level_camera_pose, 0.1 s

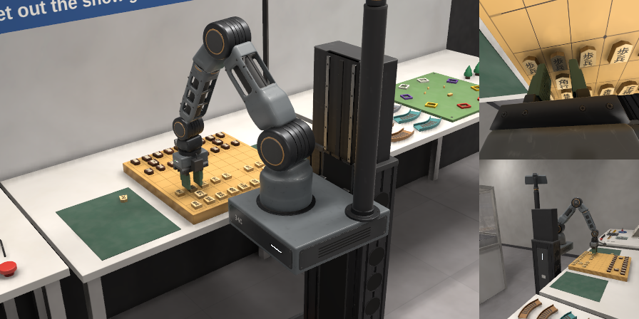R -173 903 1717, 0 100 0, 81 0 59, 32. Base. Camera 968, -1 44 90, 100 3 0
R457726679500600500581500559032 B500500500

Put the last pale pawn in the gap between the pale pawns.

R450722680500600500572500569041
